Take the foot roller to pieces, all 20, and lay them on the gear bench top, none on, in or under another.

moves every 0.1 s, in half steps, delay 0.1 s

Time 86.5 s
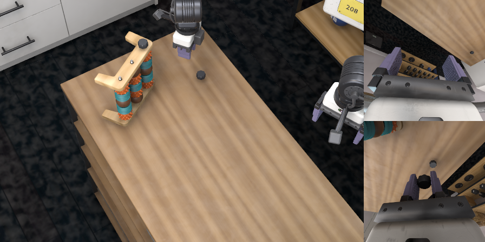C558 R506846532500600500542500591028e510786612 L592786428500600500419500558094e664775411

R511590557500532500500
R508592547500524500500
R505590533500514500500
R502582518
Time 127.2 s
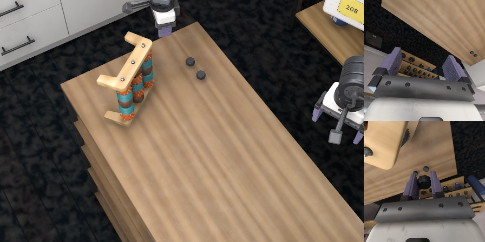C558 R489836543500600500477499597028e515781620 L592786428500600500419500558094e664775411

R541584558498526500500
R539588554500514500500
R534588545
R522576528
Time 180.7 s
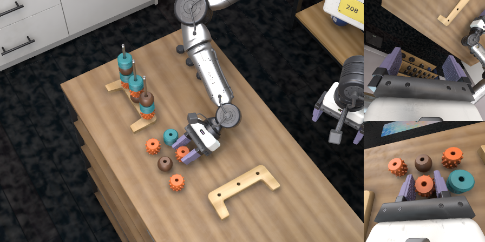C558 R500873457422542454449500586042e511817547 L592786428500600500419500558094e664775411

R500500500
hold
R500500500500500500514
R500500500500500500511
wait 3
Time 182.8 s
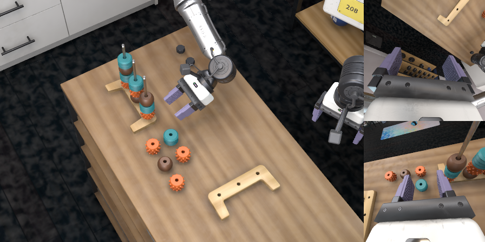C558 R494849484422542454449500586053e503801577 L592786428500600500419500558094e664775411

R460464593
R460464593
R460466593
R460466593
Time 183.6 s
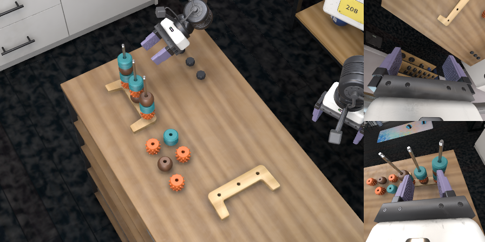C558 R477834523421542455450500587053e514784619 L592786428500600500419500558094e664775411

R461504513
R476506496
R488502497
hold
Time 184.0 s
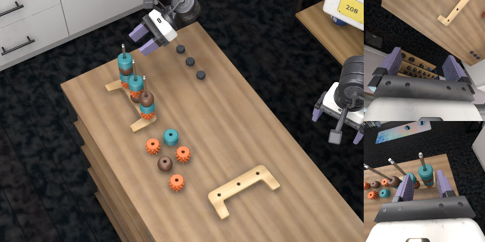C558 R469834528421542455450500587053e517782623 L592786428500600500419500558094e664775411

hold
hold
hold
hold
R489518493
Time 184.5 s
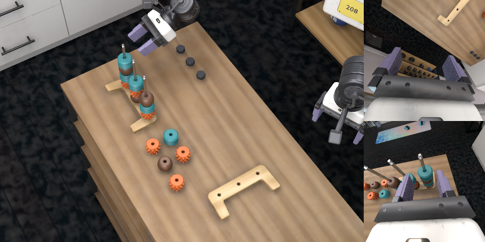C558 R468834528421542455451500587053e517782623 L592786428500600500419500558094e664775411

R473536484
R462542477
R458538474
R460530476
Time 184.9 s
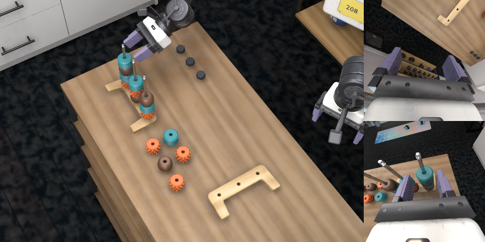C558 R463840525421542455450500587053e514785618 L592786428500600500419500558094e664775411

R468520481
R481508490
hold
R500500500
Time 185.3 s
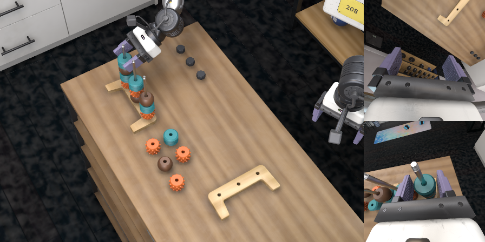C558 R457844521421542455451500587053e511788612 L592786428500600500419500558094e664775411

R500500500500500500475
hold
hold
hold
hold
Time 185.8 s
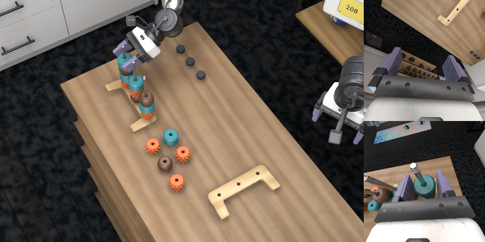C558 R457844521421542455451500587051e511788612 L592786428500600500419500558094e664775411

hold
hold
hold
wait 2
R500472500
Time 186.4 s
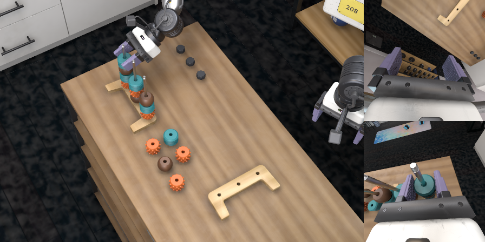C558 R457844521421542455451500587042e511788612 L592786428500600500419500558094e664775411

R500444500
R500416500
R500400500
R500392498
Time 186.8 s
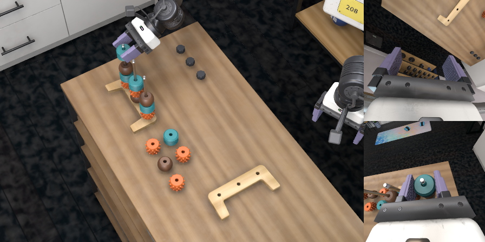C558 R457831521421542455451500587042e512785615 L592786428500600500419500558094e664775411

R507398495
R524428480
R545462464
R565496445
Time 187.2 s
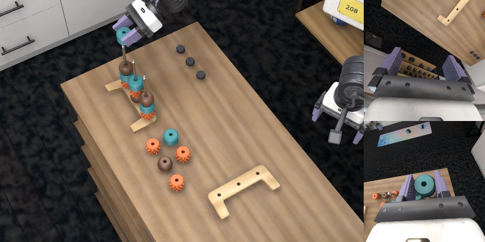C558 R460813518421543455450500587042e514782618 L592786428500600500419500558094e664775411

R578514437e471512447
R582526433e468512433
R582526431
R579532429500498500500
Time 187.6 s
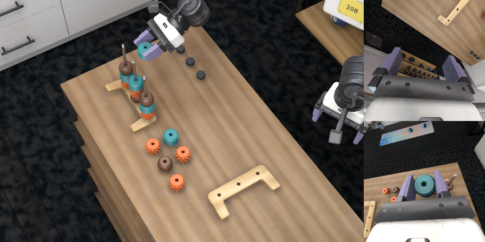C558 R476816505421542455451500587042e509784609 L592786428500600500419500558094e664775411

R575536428
R567540426
R563544421
R553550418
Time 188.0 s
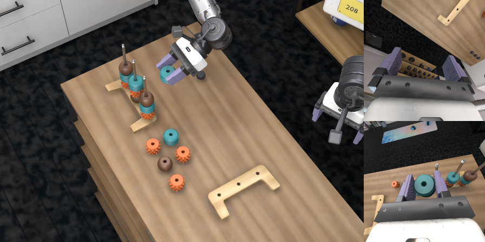C558 R491824490422542455450500587042e503790590 L592786428500600500419500558094e664775411

R545556418
R535558417500498500500e503534402
R529562416
R525564416
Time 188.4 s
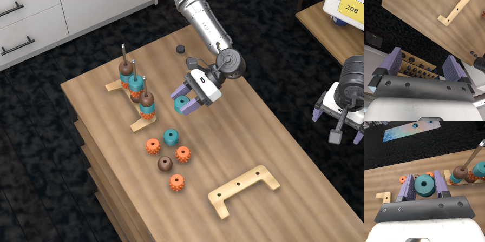C558 R500836472422542454449500586042e502798568 L592786428500600500419500558094e664775411

R525566416
R525564416
R525566418
R523572424500498500500
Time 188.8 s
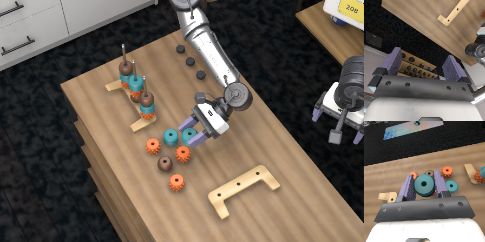C558 R505850455422542454450500586042e506807549 L592786428500600500419500558094e664775411

R520580435
R514586457
R508586479e529536472
R501566494
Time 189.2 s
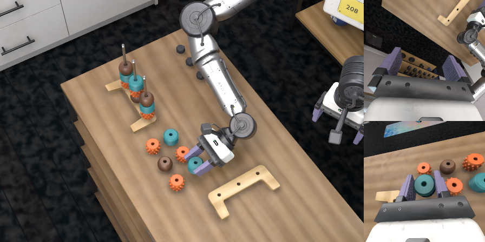C558 R509867442422542454449500586042e515817535 L592786428500600500419500558094e664775411

R498538500
R498518502
hold
hold
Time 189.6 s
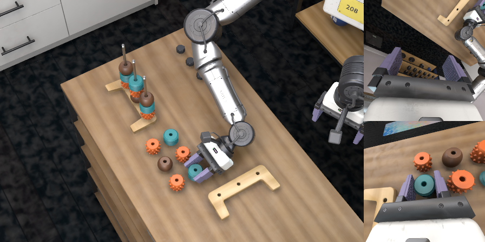C558 R509874442422542454449500586042e518821533 L592786428500600500419500558094e664775411

R500502500500500500514
R500502500500500500511
hold
hold
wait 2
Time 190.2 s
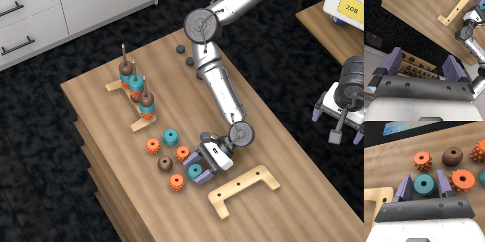C558 R509874442422542454449500586053e518821533 L592786428500600500419500558094e664775411

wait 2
R508472505
R515444511
R514422523
R507420539
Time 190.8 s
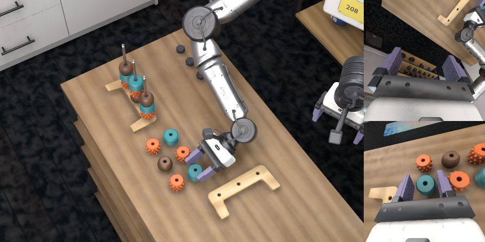C558 R510868443422542453449500586053e516818534 L592786428500600500419500558094e664775411

R488434563
R470454588
R459466601500502500500
R457468605
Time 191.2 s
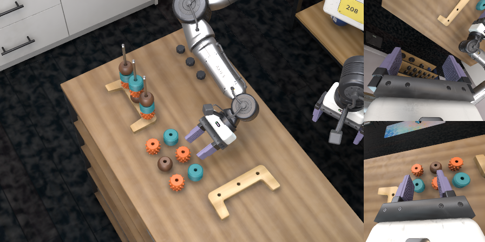C558 R509855455422542453449500586053e509811546 L592786428500600500419500558094e664775411

R457468603500502500500e473456604
R457466601e481454605
R457466601500502500500
R457468601
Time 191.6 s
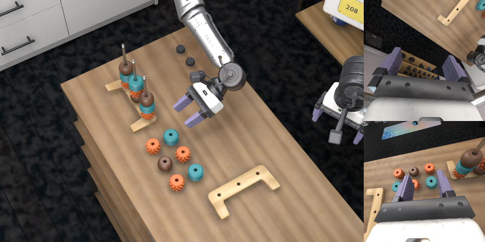C558 R500848477422542454449500586053e503803568 L592786428500600500419500558094e664775411

R456472594
R453478582
R451492550
R458504516500502500500
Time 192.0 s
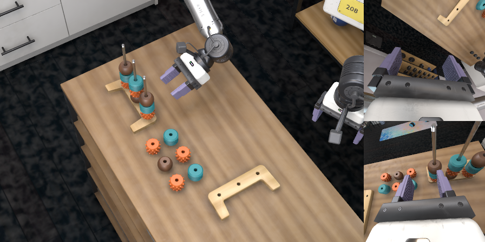C558 R491842497422542455450500587053e504795591 L592786428500600500419500558094e664775411

R474508498
R488504497
hold
hold
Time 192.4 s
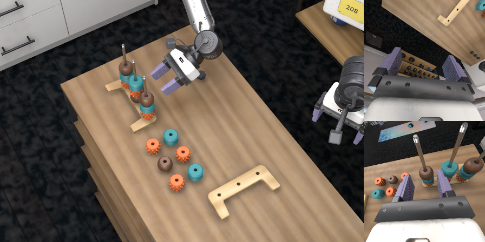C558 R485843499421542455451500587053e505794594 L592786427500600500419500558094e664775411

R500500500
hold
hold
R487518493
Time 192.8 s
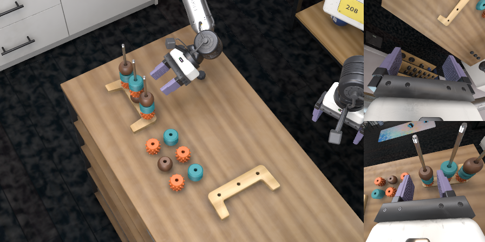C558 R485843499421542455451500587053e505794594 L592786428500600500419500558094e664775411

R473534486
R462540477
R458538474
R458530476
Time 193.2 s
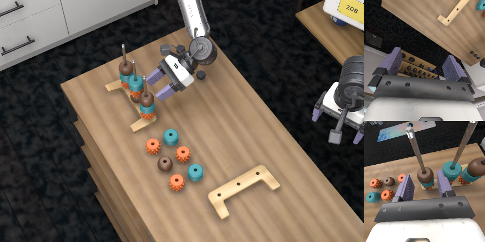C558 R480848496421542455451500587053e504797591 L592786428500600500419500558094e664775411

R465518483
R481506490
hold
R500500500
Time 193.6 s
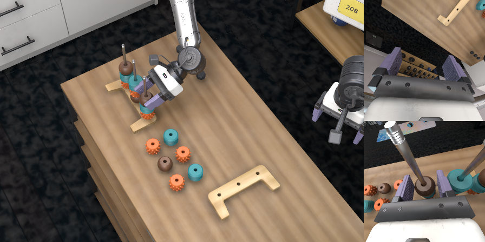C558 R473853492421542455451500587053e504799587 L592786428500600500419500558094e664775411

R500500500502500500475
hold
hold
hold
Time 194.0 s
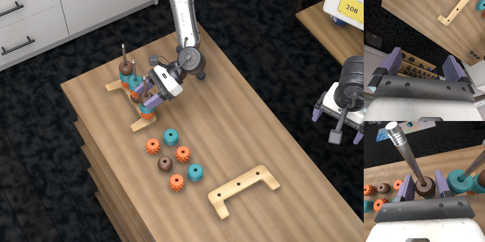C558 R473853492421543456451500587042e504799587 L592786428500600500419500558094e664775411

hold
hold
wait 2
R500474500
R500442500
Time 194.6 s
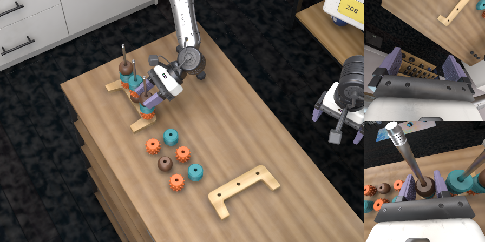C558 R473852492421543456451500587041e504799587 L592786428500600500419500558094e664775411

R500414500e498464522
R500398500e498458520
R500390500e498456520
R500390500
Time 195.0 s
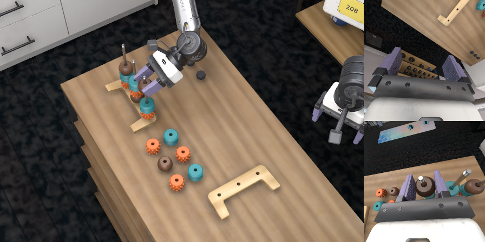C558 R473834492421543456451500587041e503792590 L592786428500600500419500558094e664775411

R502394498
R504404498
R513440493
R525482490
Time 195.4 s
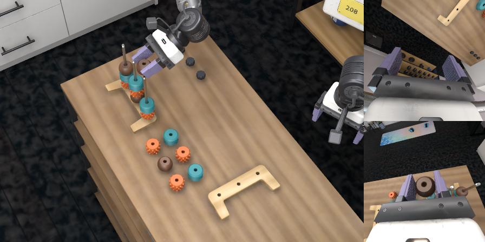C558 R474813492421543456451500587041e503785593 L592786428500600500419500558094e664775411

R542530484
R550568480
R556588477498498500500
R556594477
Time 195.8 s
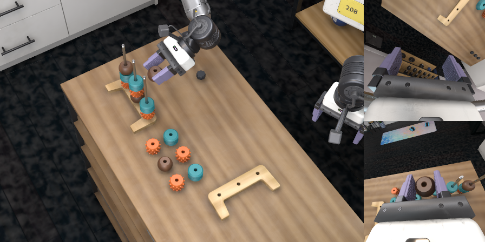C558 R482821488421543455451500587041e502787589 L592786428500600500419500558094e664775411

R554594479500498500500
R554594481
R554594481e503542448
R554596479500498500500
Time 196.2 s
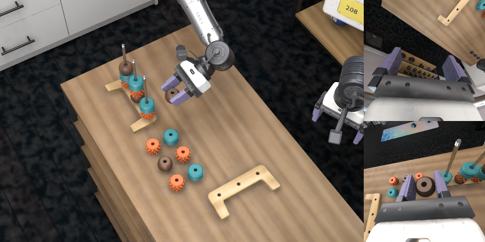C558 R494840484422542454450500586041e502797580 L592786428500600500419500558094e664775411

R548598480
R539600485
R527598492
R514590495
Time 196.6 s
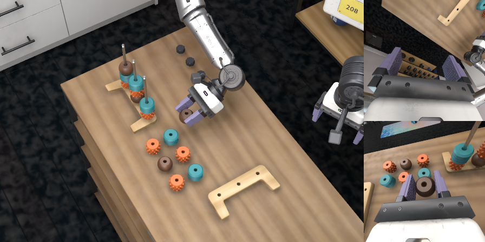C558 R503861480422542454449500586041e504808569 L592786428500600500419500558094e664775411

R506566499
R502540500
R500520500
hold
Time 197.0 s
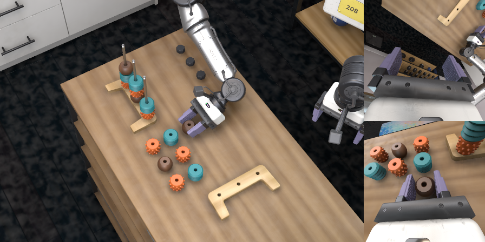C558 R504874480422542454449500586041e507816565 L592786428500600500419500558094e664775411

hold
R498502500500500500515
R500502500500500500511
hold
hold
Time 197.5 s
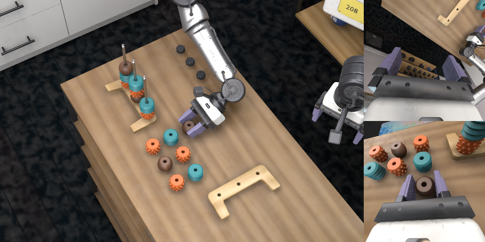C558 R504874480422543454449500586046e507816565 L592786428500600500419500558094e664775411

hold
hold
hold
hold
R506476505
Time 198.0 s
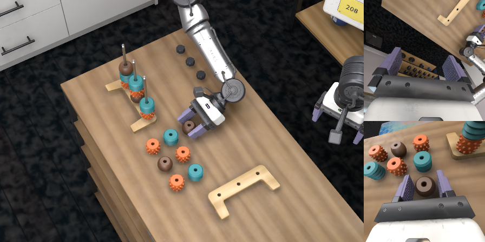C558 R504874480422542454449500586052e507816565 L592786428500600500419500558094e664775411

R511448509e489472511
R512426519
R505418531
R482428549
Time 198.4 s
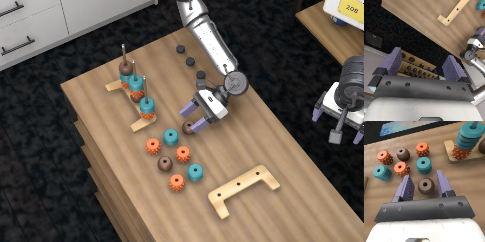C558 R506865482422542454449500586052e505811568 L592786428500600500419500558094e664775411

R456444564
R439454575500502500500
R437456577
R439458577
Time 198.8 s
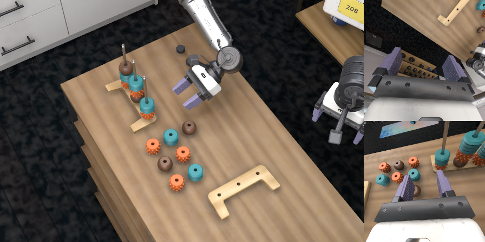C558 R499852494422543454449500586052e504801584 L592786428500600500419500558094e664775411

R441460575500502500500
R438464567
R435474553
R443490529
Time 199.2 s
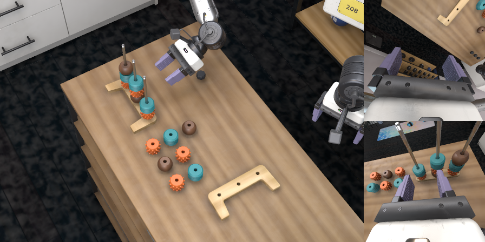C558 R486843510422543455450500587052e508792604 L592786428500600500419500558094e664775411

R457502506
R476506496
R490504495
R496502500
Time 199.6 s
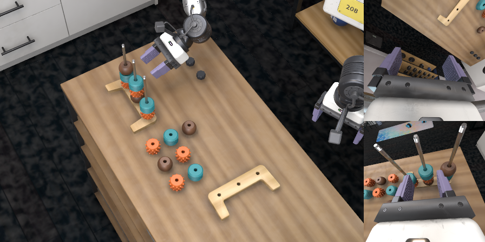C558 R477842513421543455450500587052e509789608 L592786428500600500419500558094e664775411

hold
hold
hold
hold
R489518493
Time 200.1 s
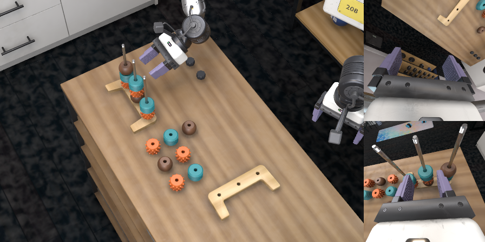C558 R476842513421543455450500587052e509789608 L592786428500600500419500558094e664775411

R473534486
R462540479
R458538474e487514463
R460530476e489510467
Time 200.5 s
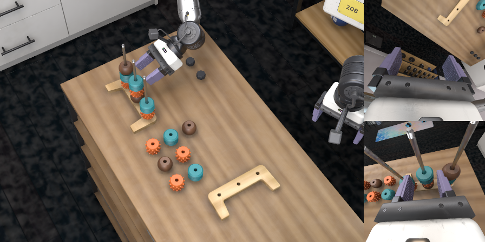C558 R472848511421543455450500587052e508792604 L592786428500600500419500558094e664775411

R466516481e492506475
R481508490
hold
hold
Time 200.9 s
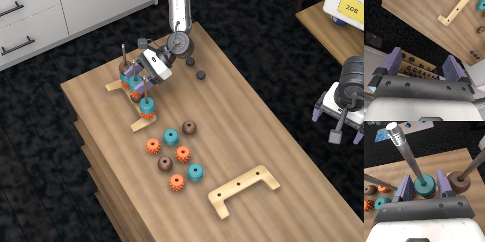C558 R465852507421543455450500587052e506794599 L592786428500600500419500558094e664775411

R502500500500500500476
hold
hold
hold
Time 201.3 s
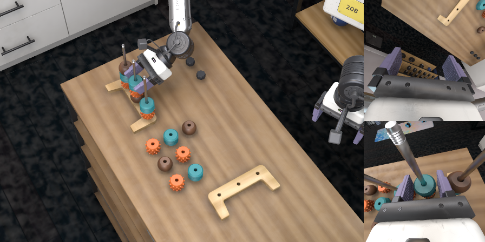C558 R465853507421543455450500587051e506794599 L592786428500600500419500558094e664775411

hold
hold
hold
hold
R500470500
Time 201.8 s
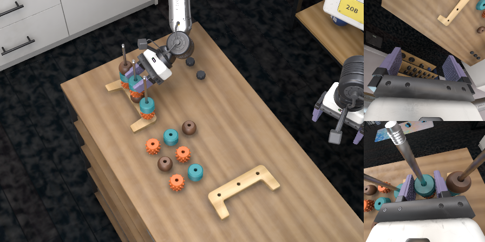C558 R465853507421543455450500587042e506794599 L592786428500600500419500558094e664775411

R500438500
R498408502
R498394500
R500386500
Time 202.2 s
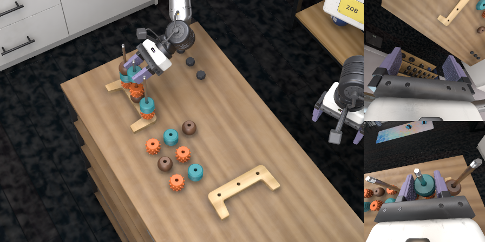C558 R465839507421543455450500587042e507790602 L592786428500600500419500558094e664775411

R500384500
R502388498
R509400493
R528440474
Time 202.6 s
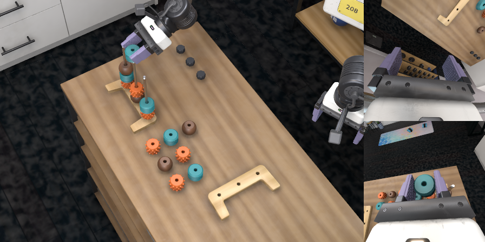C558 R465815507421543455450500587042e508784608 L592786428500600500419500558094e664775411

R550484454
R566526440e475506438
R572550436e476514426
R572564438
